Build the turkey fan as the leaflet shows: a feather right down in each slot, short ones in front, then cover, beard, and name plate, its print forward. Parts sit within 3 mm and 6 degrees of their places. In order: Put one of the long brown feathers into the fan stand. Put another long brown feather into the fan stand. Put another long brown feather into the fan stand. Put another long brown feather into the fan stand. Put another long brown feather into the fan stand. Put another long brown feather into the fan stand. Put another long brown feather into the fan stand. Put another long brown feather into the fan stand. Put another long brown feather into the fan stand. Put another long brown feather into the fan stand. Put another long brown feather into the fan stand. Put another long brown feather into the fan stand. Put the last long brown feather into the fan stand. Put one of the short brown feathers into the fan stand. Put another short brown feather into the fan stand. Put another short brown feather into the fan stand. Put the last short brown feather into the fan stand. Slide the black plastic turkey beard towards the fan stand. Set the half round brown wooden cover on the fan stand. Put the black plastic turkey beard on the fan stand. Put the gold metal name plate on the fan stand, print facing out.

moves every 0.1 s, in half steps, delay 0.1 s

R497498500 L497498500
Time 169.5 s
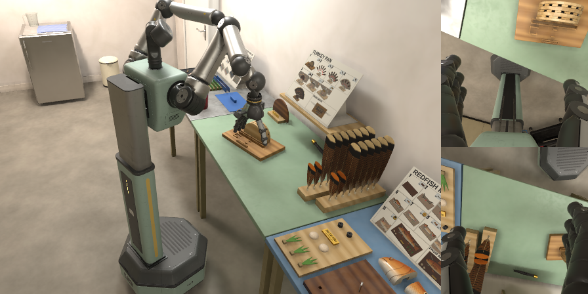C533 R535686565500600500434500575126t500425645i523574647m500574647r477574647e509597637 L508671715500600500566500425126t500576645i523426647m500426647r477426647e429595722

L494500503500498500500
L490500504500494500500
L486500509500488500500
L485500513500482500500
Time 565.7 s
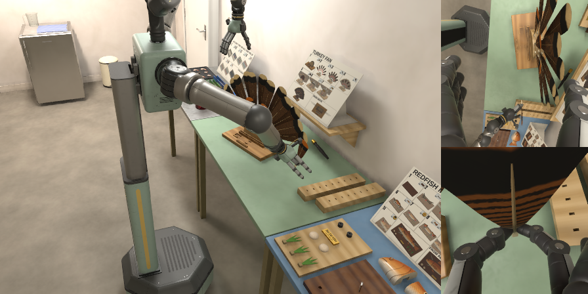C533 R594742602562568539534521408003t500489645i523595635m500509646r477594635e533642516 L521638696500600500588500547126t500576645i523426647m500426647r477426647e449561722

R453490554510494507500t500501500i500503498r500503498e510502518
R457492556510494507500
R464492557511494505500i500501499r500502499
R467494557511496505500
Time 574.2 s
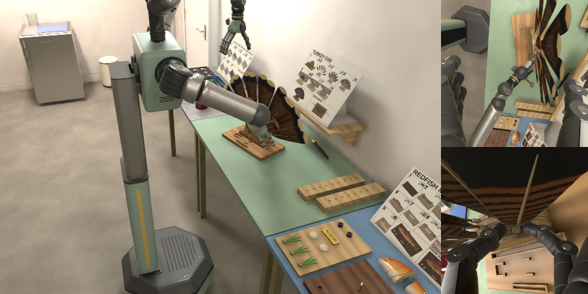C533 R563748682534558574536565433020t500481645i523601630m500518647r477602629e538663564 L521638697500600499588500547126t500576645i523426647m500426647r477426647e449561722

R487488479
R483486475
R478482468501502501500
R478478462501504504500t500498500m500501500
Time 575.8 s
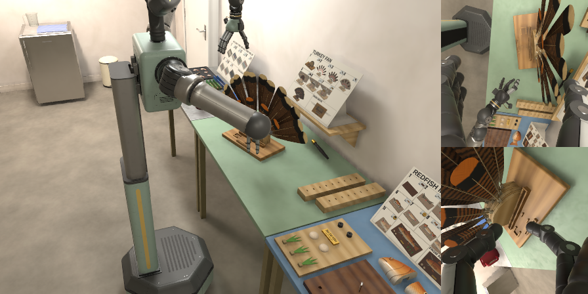C533 R551730643528565571475576440030t500475645i523601630m500523647r477602629e533652523 L519636695500600500588500547126t500576645i523426647m500426647r477426647e447560723

R498482459506518525500t500498500m500502500 L489494497
R497484460506518525500t500499500m500501500 L487494496
R498484459506518528500t500498500m500502500 L487494496
R499482460506518528500t500499500m500501500 L487494496
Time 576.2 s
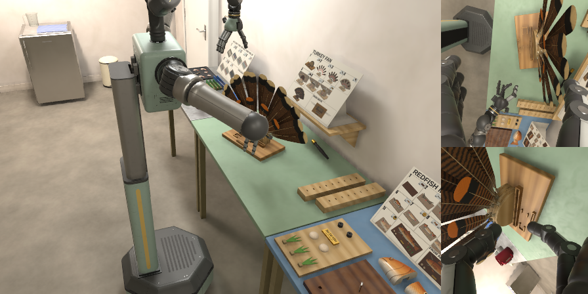C533 R551726633524568570450570449033t500474645i523601630m500525647r477602629e529647512 L516635694500600500588500547126t500576645i523426647m500426647r477426647e446560723

R498484462507518527500t500498500m500501500 L487494496
R498484462506518525500t500499500 L489494497
R497482460506518525500m500501500 L489492497
R497482460506518528500 L487492496
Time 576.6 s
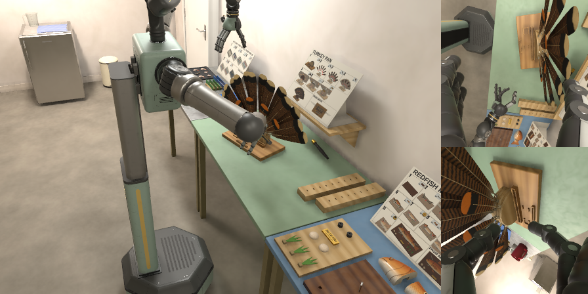C533 R551724626520568570433562459035t500472645i523601630m500526647r477602629e525644507 L515634694500600500588500547126t500576645i523426647m500426647r477426647e445560723

R498484459506518528500t500499500m500502500 L487494496
R498484459506518525500m500501500 L490494496
R497484460506518525500t500498500m500502500 L490494496
R497484460506518528500t500499500m500500499 L489496497
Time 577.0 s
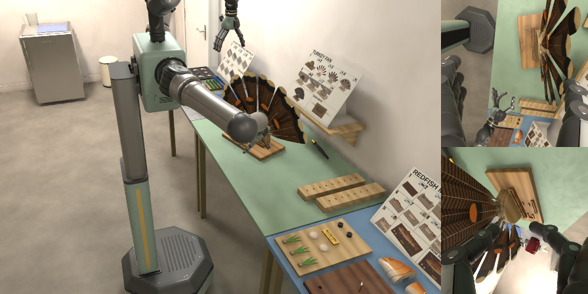C533 R550720616516569571415546474038t500471645i523601630m500527647r477602629e518640498 L513633693500600500588500547126t500576645i523426647m500426647r477426647e443559723

R498482462506518528500t500498500m500501500 L490496499
R498482462506516525500t500499500 L490496499
R497482460507516527500t500498499m500502500 L493496499
R497484460507518527500t500499500m500501500 L493496499
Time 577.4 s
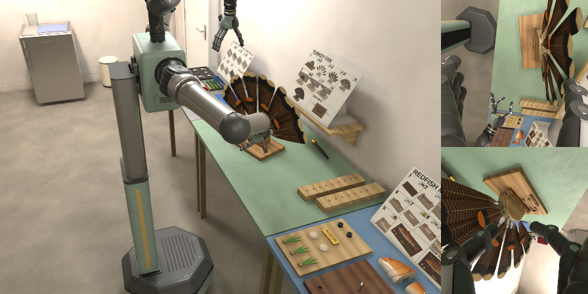C533 R550717608511568572406530486040t500470645i523601630m500528647r477602629e513638493 L512632692500600500588500547126t500576645i523426647m500426647r477426647e442559723

R497484460506518525500t500498500m500502500 L493496499
R497484460505518527500t500499500 L492498500
R498484462506516525500t500499500 L493498502
R498486465506516523500t500499500
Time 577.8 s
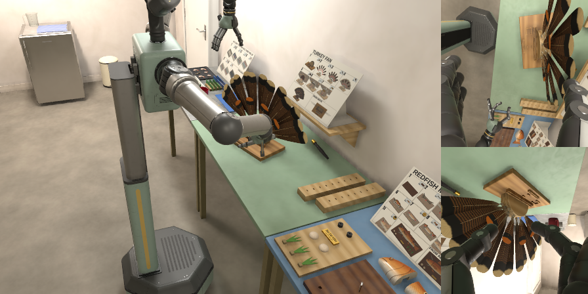C533 R550713599508567574401511501043t500469645i523601630m500530647r477602629e506635488 L511632692500600500588500547126t500576645i523426647m500426647r477426647e441559723

R498488470505514521500m500501500 L496498501
R497488475505512518500 L494498500
R498490479504510515500 Le498492493
R497492483503508511500
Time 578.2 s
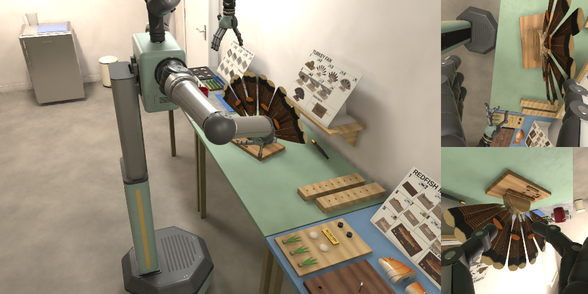C533 R550711593506565576401496511044t500468645i523601630m500530647r477602629e501633484 L511631692500600500588500547126t500576645i523426647m500426647r477426647e441559723

R497494489502506507500
R497496492500504506500
hold
hold
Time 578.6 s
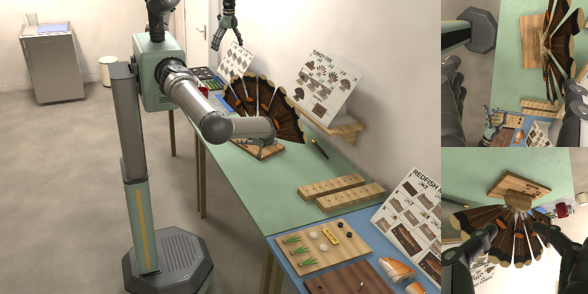C533 R550710590505564577402490515044t500468645i523601630m500530647r477602629e498632483 L510631692500600500588500547126t500576645i523426647m500426647r477426647e441558723

hold
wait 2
R493498504
L494498503
hold
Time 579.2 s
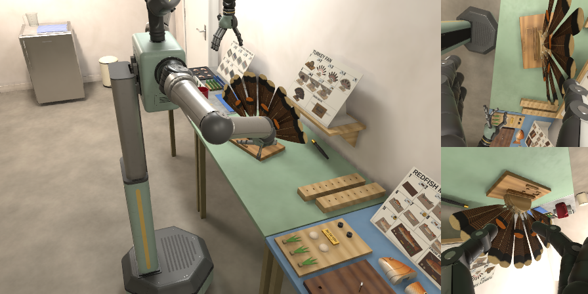C533 R549710591505564577402490515044t500468645i523601630m500530647r477602629e499632483 L510631692500600500588500547126t500576645i523426647m500426647r477426647e441558723

hold
hold
B501498503
B505490513
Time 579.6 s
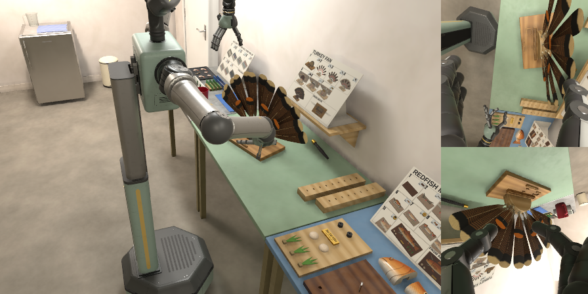C533 R549710591505564577402490515044t500468645i523601630m500530647r477602629e499632483 L510631692500600500588500547126t500576645i523426647m500426647r477426647e440558723

B510479527
B516468542
R507502493501500501500 B521459554
B525451564
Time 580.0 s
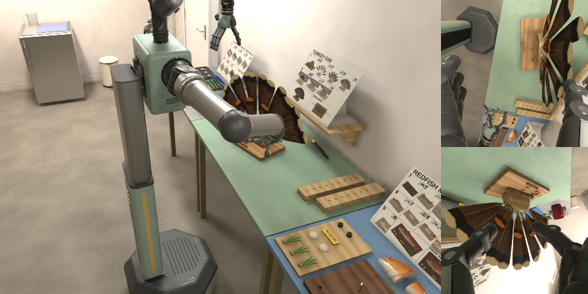C533 R560710596496564577401490503044t500468645i523601630m500530647r477602629e524632483 L509631693500600499582500557126t500576645i523426647m500426647r477426647e438558714

B527447570
B528446572
B528448570
B527451567
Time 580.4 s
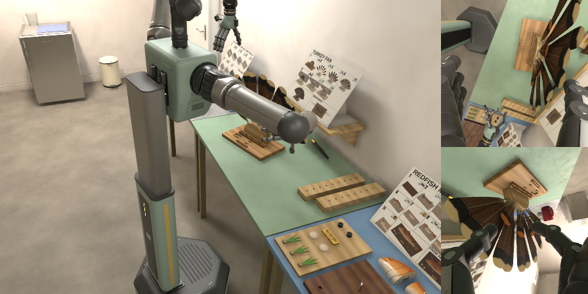C533 R581710607480564574402489482044t500468645i523601630m500530647r477602629e568632490 L511631690500600500568500573126t500576645i523426647m500426647r477426647e435558698

B523457559
R494498503 B517466546
B512475534
B506487518
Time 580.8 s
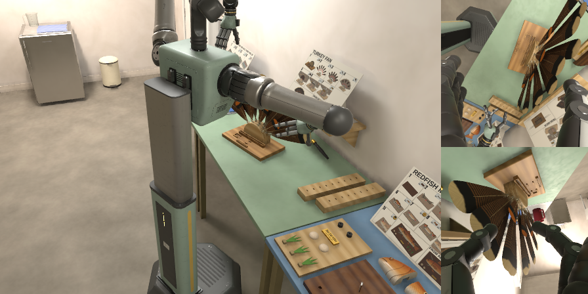C533 R592710619469564571406489469044t500468645i523601630m500530647r477602629e593632499 L512632691500600499558501582126t500576645i523426647m500426647r477426647e434558688

L487498499
hold
hold
hold
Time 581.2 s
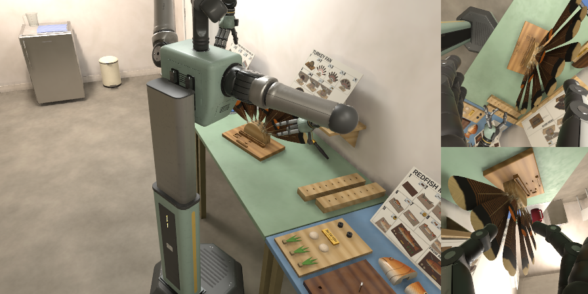C533 R592710620468564570406490467044t500468645i523601630m500530647r477602629e598632501 L510631691500600499556500583126t500576645i523426647m500426647r477426647e434558686

hold
hold
hold
hold
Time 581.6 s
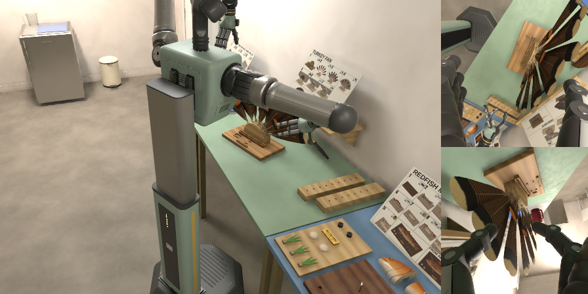C533 R593710620468564570406489467044t500468645i523601630m500530647r477602629e599632501 L512631691500600499556501583126t500576645i523426647m500426647r477426647e435558686

hold
hold
R497502500 L497502500
R500510500e503512503 L500510500e506512500
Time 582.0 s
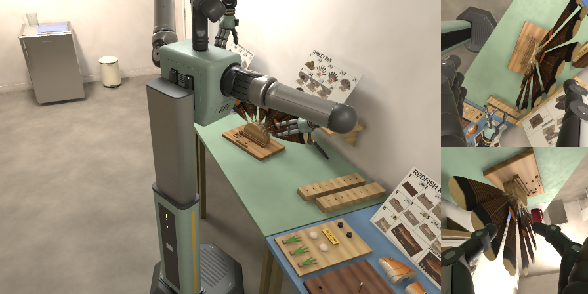C533 R593710620468564570406490467044t500468645i523601630m500530647r477602629e598632501 L511631691500600500556500583126t500576645i523426647m500426647r477426647e435558686

R500522500e501526501 L499524499e504524499
R497532500e501538501 L496534499e503536500
R496542499e503542503 L496542499e503542503
R496552499e503546506 L494552500e504548507
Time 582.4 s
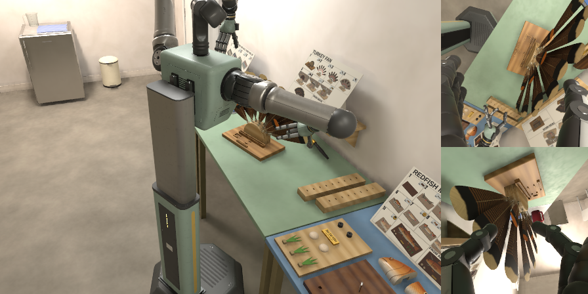C533 R593718620468564570406489467044t500468645i523601630m500530647r477602629e599639502 L511639691500600499556500583126t500576645i523426647m500426647r477426647e435565686

R497548500e503546506 L496550501e503546506
R497538500e503542503 L496540501e503540500
R497538500e501540501 L497538500e503540500
R497540500e503542503 L496540499e504542501
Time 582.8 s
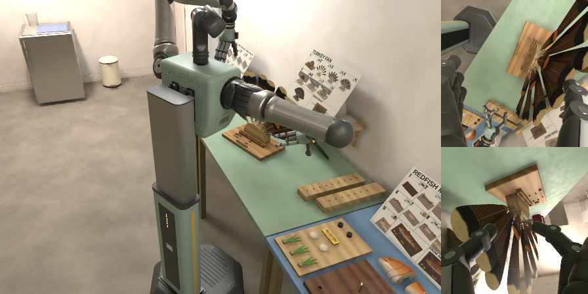C533 R593727620468564570406489467044t500468645i523601630m500530647r477602629e599646502 L511648691500600499556501583126t500576645i523426647m500426647r477426647e435573687

R497538500e503542503 L496540499e504542501
R497540500e501542501 L496540499e503542500
R497540500e501544501 L497540500e503542500
R497538500e501542501 L497540500e503540500
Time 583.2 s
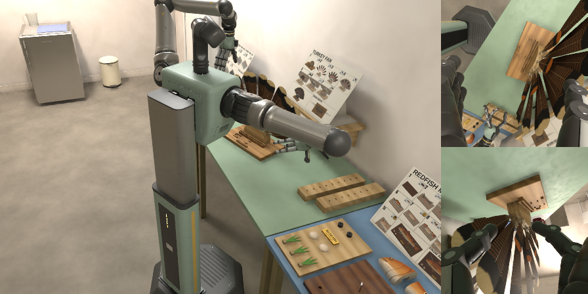C533 R593737620468564570406489467044t500468645i523601630m500530647r477602629e599657502 L511658691500600499556500583126t500576645i523426647m500426647r477426647e435584687

R496536499e501540501 L497538500e503540500
R497538500e501542501 L496538499e503540500
R497538500e501542501 L496538499e503540500
R497538500e503540503 L497540500e503540500
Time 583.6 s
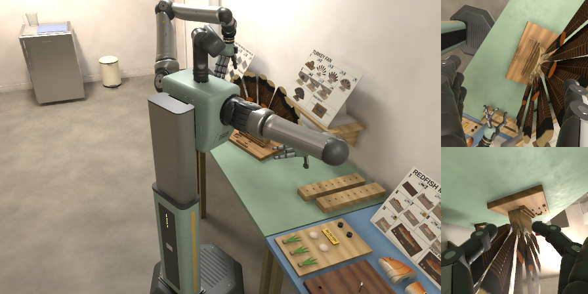C533 R593746620468564570406489467044t500468645i523601630m500530647r477602629e599666502 L511667691500600500556500583126t500576645i523426647m500426647r477426647e435593687

R497536500e501540501 L497538500e503540500
R497530500e500540500 L497532500e503538497
R499520499e499532499 L496520499e503528494
hold
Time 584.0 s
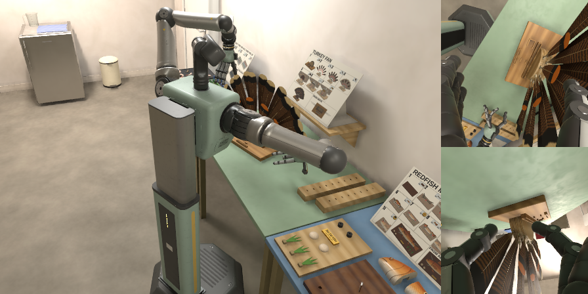C533 R593753620468564570406489467044t500468645i523601630m500530647r477602629e599674501 L511674691500600499556500583126t500576645i523426647m500426647r477426647e435600686

hold
hold
L496502501
hold
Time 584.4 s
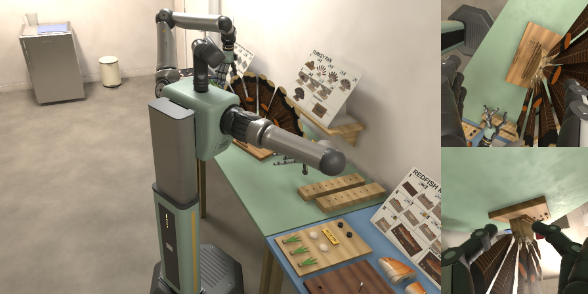C533 R593753620468564570406489467044t500468645i523601630m500530647r477602629e598674501 L511674691500600500556500583126t500576645i523426647m500426647r477426647e435601686

R497500500
R501502501
R507504504500502500500
R513506507500504500500
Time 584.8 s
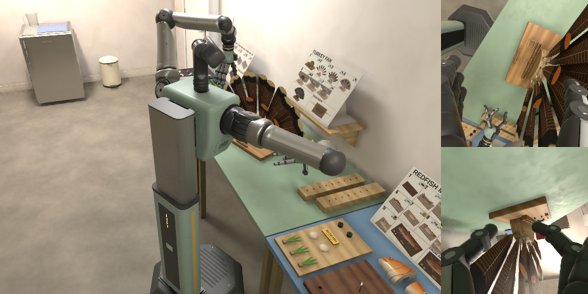C533 R594753620468564570406489467044t500468645i523601630m500530647r477602629e599675502 L511674691500600499556500583126t500576645i523426647m500426647r477426647e435601686

R520510508500504500500
R530516512500504500500
R534518516500506500500
R543520519500508500500
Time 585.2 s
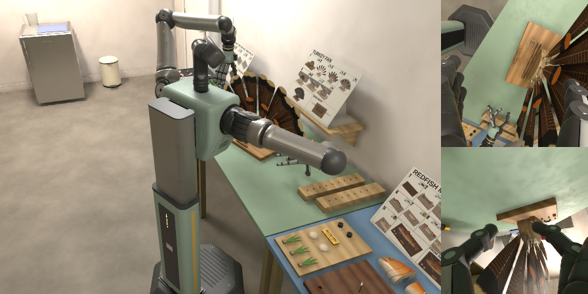C533 R599756623470564571405489470044t500468645i523601630m500530647r477602629e600676504 L511674691500600500556500583126t500576645i523426647m500426647r477426647e435601686

R547522521500508497500
R550522520500508497500
R548518522500508500500
R548514522500508500500
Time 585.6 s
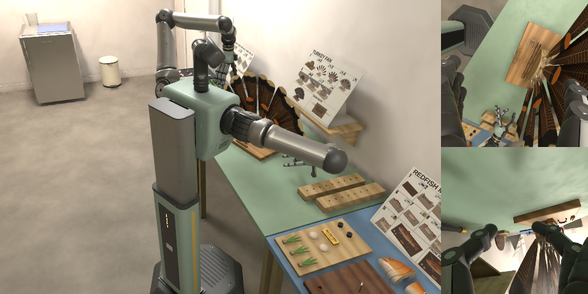C533 R612762628475564573403489476044t500468645i523601630m500530647r477602629e604679511 L511674691500600500556500583126t500576645i523426647m500426647r477426647e435601686

R547510521500506500500
R544506521500504500500
R541502521500504497500e515502534
R540500519500504497500
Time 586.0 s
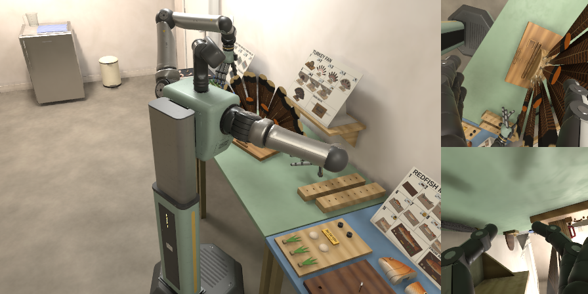C533 R622764632478564574403489480044t500468645i523601630m500530647r477602629e607681518 L511674691500600500556500583126t500576645i523426647m500426647r477426647e435600686

R541500521500504500500
R540502519500504500500
R538502521
R540502522500504500500
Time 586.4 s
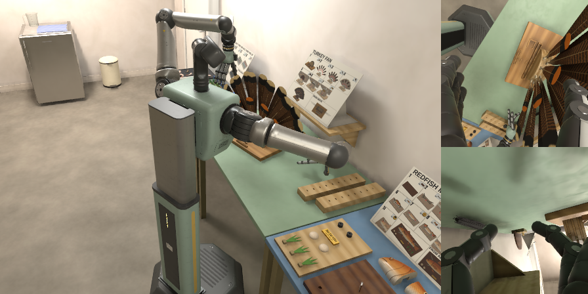C533 R631764637479564574402489482044t500468645i523601630m500530647r477602629e609682524 L511674691500600500556500583126t500576645i523426647m500426647r477426647e435600686

R543500522
R540502519499504499500
R537504519
R531504519
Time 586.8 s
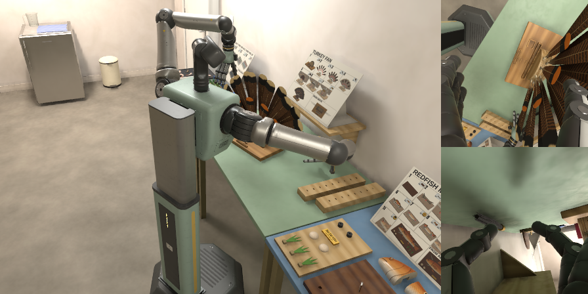C533 R641765641481564574402489484044t500468645i523601630m500530647r477602629e611684532 L511674691500600500556500583126t500576645i523426647m500426647r477426647e435600686

R527506518501502499500
R523508517
R520508517
R517508517
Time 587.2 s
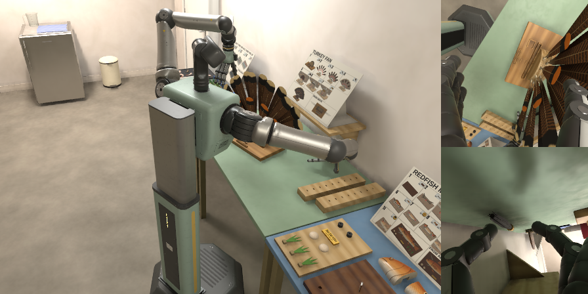C533 R647767645482564575402489485044t500468645i523601630m500530647r477602629e612686539 L511674691500600500556500583126t500576645i523426647m500426647r477426647e435600686

R516508515
R514508514
R514508514
R510506513
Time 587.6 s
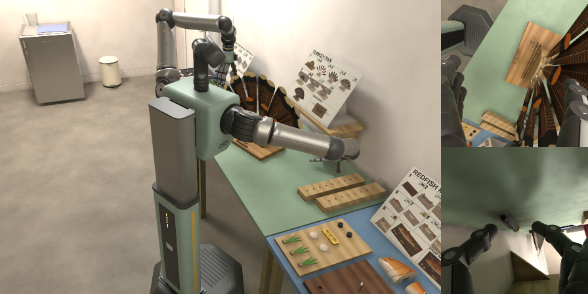C533 R650769648482564575402489485044t500468645i523601630m500530647r477602629e612688543 L511674691500600500556500583126t500576645i523426647m500426647r477426647e435600686

R509504508
hold
hold
R497498500
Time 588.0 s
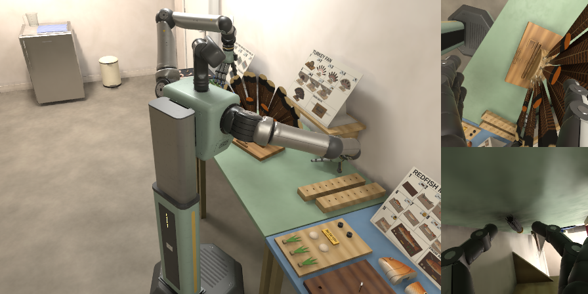C533 R652771650482564575402490485044t500468645i523601630m500530647r477602629e612689547 L511674691500600499556500583126t500576645i523426647m500426647r477426647e434600686

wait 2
R496498504
R494498509
R496498510
R496500510
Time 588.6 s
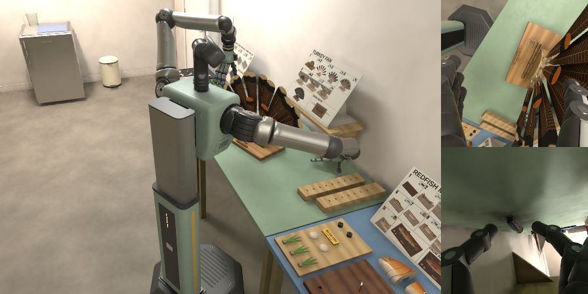C533 R652771651482564575402490485044t500468645i523601630m500530647r477602629e612689548 L511674691500600499556500583126t500576645i523426647m500426647r477426647e434600686

R495500511
R495498511t500501500m500499500
R496498510
R496498510
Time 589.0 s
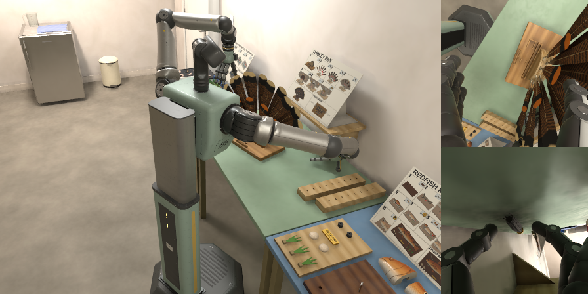C533 R651771654482564575402490485044t500468645i523601630m500530647r477602629e612690551 L511674691500600499556500583126t500576645i523426647m500426647r477426647e434600686

R495500511
R495500511
R496498510
R496498510t500501500m500499500
